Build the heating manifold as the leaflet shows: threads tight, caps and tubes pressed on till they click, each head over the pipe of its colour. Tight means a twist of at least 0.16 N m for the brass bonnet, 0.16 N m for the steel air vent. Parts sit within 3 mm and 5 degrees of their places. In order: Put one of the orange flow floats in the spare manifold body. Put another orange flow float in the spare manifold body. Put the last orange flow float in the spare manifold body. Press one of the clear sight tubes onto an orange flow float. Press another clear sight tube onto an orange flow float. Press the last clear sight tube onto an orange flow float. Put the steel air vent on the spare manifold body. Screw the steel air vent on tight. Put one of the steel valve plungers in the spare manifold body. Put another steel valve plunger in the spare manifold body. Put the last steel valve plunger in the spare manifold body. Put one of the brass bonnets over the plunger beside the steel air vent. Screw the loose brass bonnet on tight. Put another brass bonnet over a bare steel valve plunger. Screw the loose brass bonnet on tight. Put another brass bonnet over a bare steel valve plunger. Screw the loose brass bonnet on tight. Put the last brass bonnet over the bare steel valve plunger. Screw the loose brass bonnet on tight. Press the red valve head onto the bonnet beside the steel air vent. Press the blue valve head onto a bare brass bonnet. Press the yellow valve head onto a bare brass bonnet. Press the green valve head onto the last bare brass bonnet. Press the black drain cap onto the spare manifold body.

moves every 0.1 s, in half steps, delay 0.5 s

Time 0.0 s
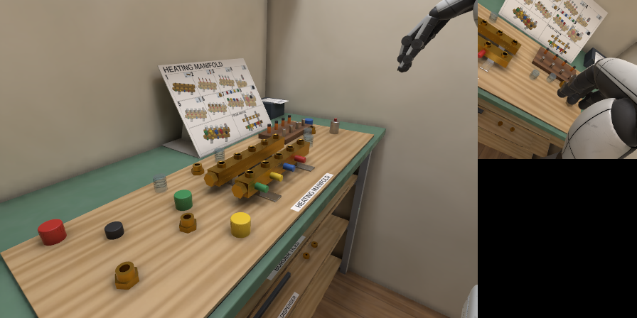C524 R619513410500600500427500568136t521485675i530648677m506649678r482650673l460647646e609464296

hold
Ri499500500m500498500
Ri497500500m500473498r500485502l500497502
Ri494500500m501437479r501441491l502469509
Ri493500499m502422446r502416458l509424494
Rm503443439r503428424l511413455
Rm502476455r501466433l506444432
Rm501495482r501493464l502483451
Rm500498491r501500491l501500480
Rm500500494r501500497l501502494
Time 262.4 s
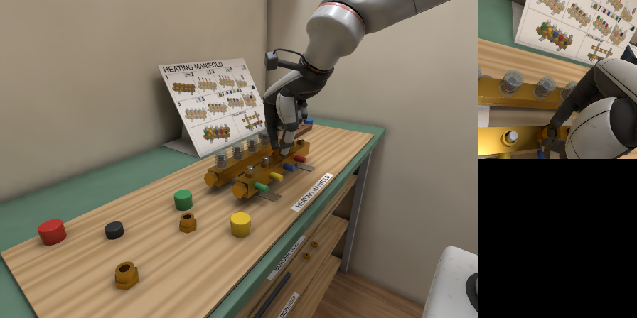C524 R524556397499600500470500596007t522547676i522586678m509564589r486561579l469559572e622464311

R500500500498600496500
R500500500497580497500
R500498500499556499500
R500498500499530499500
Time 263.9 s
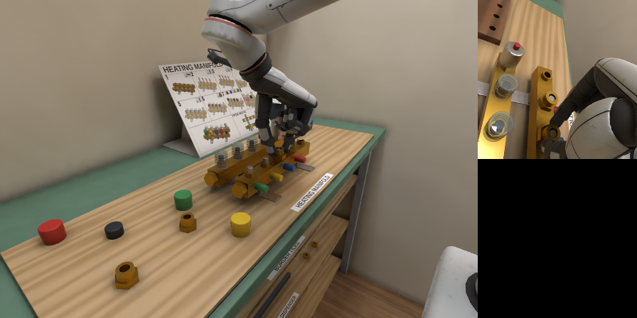C524 R524556397501600500588499548009t521546676i522587679m509564589r486561579l469559572e587469331

Rm500498511r500497510l501497508
Rm499501507r500499506l500499504
R503502500500508500500t500499500m500500505r500500505l500500503
R501506499500522500500m500500503r500500503l501500502
R501510499500524500500m500500503r500500503l501499504
R501508501m500500503r500500503l501500502
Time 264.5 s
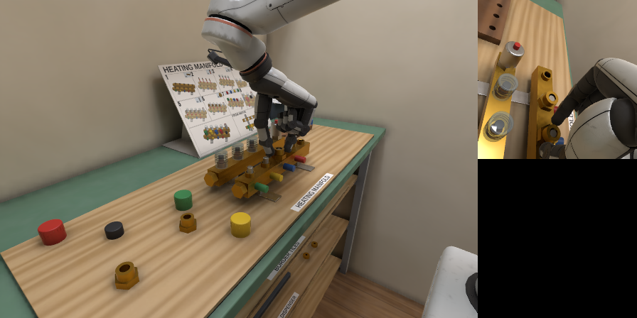C524 R524557397501600500588499548017t521539676i522594678m509562592r486559583l469557575e587469331

R503506500m499500503r500499502l500500503
Rm500500503r500499502
Rt500501501m500500503
Rt500507501i500494501
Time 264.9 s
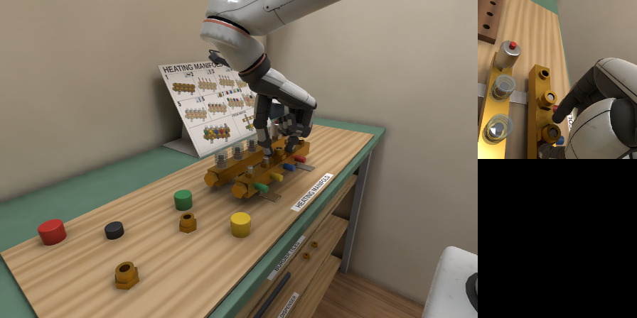C524 R524557397501600500591499541020t522538676i522596678m509562600r486558590l469556581e585470332

R503500500500502500500t500510501i500490501
R503502500500514500500t500512500i501489500
R503502500499528501500t500501499i500493499
R501504501499534501500t501508497i501492497r500500499l501500499
R501504501499532499500t503518494i502483494m500500496r500500496l501501497
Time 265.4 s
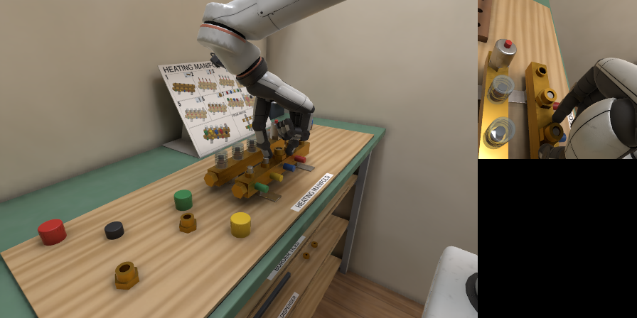C524 R524559397501600500593499536019t521538676i522596678m509561604r486557594l469555585e583470333

R501504499499532499500t505529491i504474491l501501496
R501502499500532500500t506531490i504472490m500500495r500500496l501501496
R501502499499530501500m500500495r500500496l501501496
R501502499499522501500r500500496
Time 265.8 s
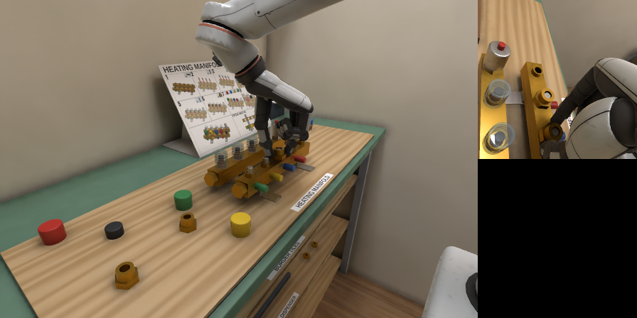C524 R524558397500600501596500526012t520543678i522590679m509561605r486557594l469555585e582471335

R503502497497512500500m500500496r500501496l500501497
Rt509529491m500500496r500501496l500501497
hold
Ri505473491m500500496r499501496l500501497
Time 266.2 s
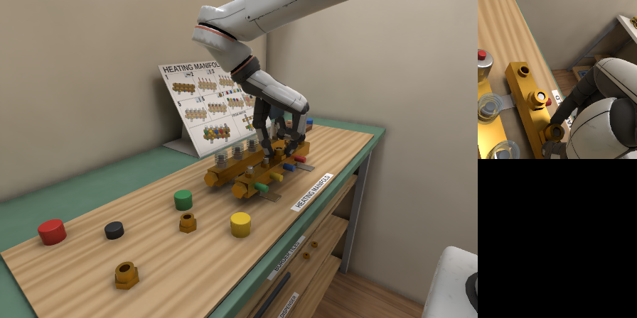C524 R524558398501600501600499503010t518544677i522589678m509562601r486557590l470556581e577474339

R501502496500502500500m500500496r499501496l500501497
R500502497500510500500
R501502499500518500500t508530490m500501497r500502498l500501498
R501502499500520500500
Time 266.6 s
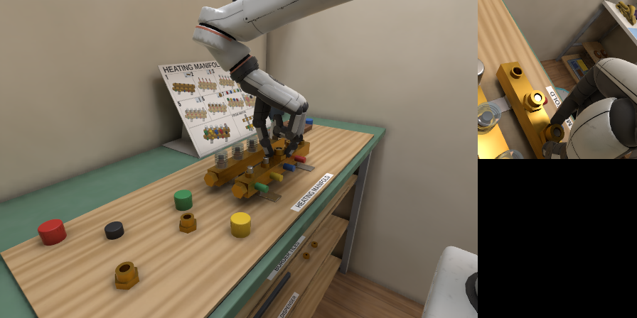C524 R524558398501600500600499493010t518544677i522589678m510562596r486558585l470558577e576475341

R501504499500516500500
R501504499499510501500
Rt511529490m500501499r499501499
hold
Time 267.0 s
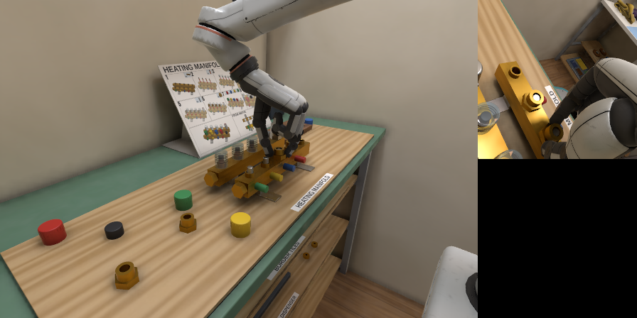C524 R524558397501600500599499490010t519544677i524589678m510562591r486559581l469559573e576475341

hold
R501502499500508500500
R503502497500516500500
R503502497499516499500t512529490
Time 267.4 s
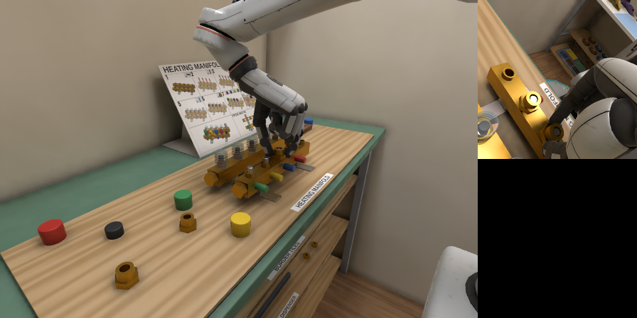C524 R524558397501600500598500479010t518544676i524589679m510563589r486560580l469560572e575476343

R501502499499514499500
hold
hold
R503502500500508500500t513530490i502473490
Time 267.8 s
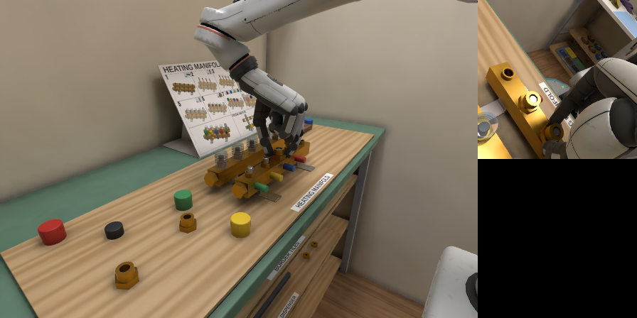C524 R524558397500600500597500477011t518544676i524589679m510564589r485561579l469560572e575477343

R503502500500516500500
R503502500500518500500
R501502499499514501500
Rt515530490
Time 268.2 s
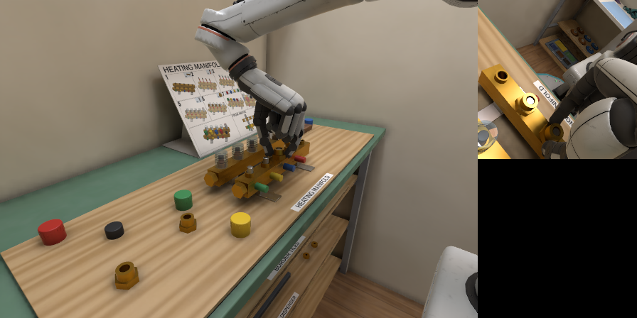C524 R524558397501600500595499469011t519544676i524589679m510564589r485561579l469560572e574477345

hold
R501502499500504500500
Rt517530490
R501498499500500500500
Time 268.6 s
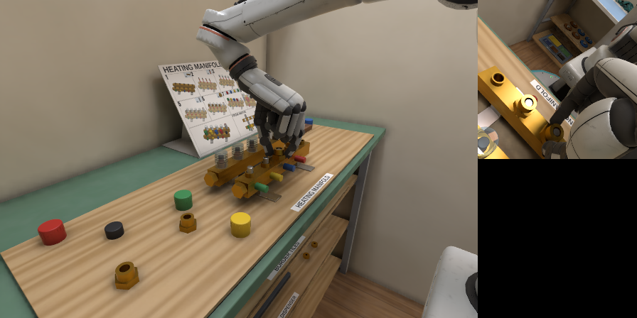C524 R524558397501600500592499462011t518544676i523589678m510564589r485561579l469560572e574478346

hold
hold
hold
Rt514526492i502478493
Rt506511498i500490498
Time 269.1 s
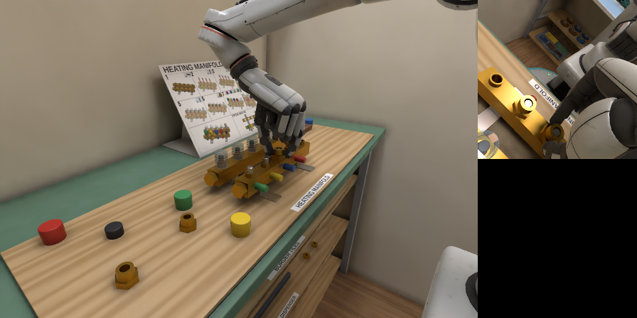C524 R524558398500600500592499460011t518544676i523589678m510564589r485561579l469560572e574478346

Rt500499500i500501500
hold
R501500499t501498500i500502500
Rt501498500
Rt501495500i500504500m500500501r500500501l500500501
Rt502494500i499506499m500499507r500499502l500499502
Rt503496500m499499508r500497509l501497507
Rt503499500i499502500m499499508r500498506l502495507
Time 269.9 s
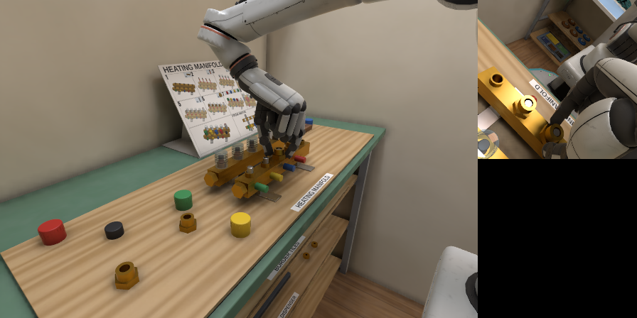C524 R524558397501600500592499461014t517542677i523591679m510564589r485561579l469560572e574478346

Ri500499500m499501506r501496507l501498507
R503490500i500498500m500502505r501498505l500500504
R503480497500502500500m500500503r500498504l500501504
R500468494i499499500m500500503r500500503
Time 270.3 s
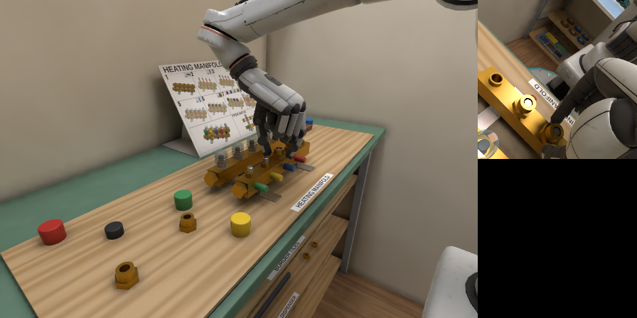C524 R524558397501600499592499460020t518538677i523595679m510564590r486560580l468560573e574478346

R497462495500496500500r500501502
R482468481500468500500m500500503r500501502l501499501
R467482465500432500500l501499501
R458492454501414499500m500499502r499501501
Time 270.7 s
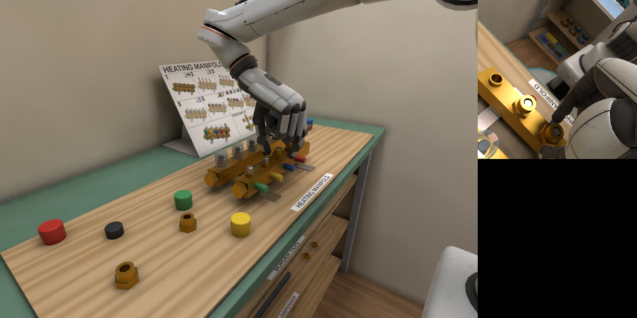C524 R524558397501600500592499460022t521537677i522597678m509564600r486556589l469556581e574478346

R455496452501410499500m500499502
R455498454501408501500
R456496456501410501500
R459496456501412501500
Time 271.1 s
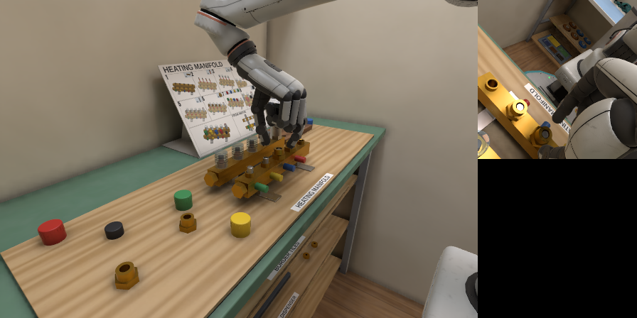C524 R522551396500600499595500469022t521537677i521597678m509563602r486556592l469556584e574477344

R461498454500410503500
R461498454500410503500
R458498457500412503500
R458498457500410503500
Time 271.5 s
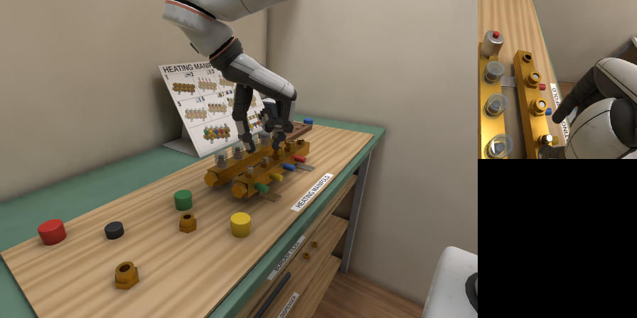C524 R512550386501600500594499535021t521537677i521597678m509562605r486557593l470555584e577472332

R459496458499412504500
R459496456499410504500
R461498454499410504500
R461502454499410504500
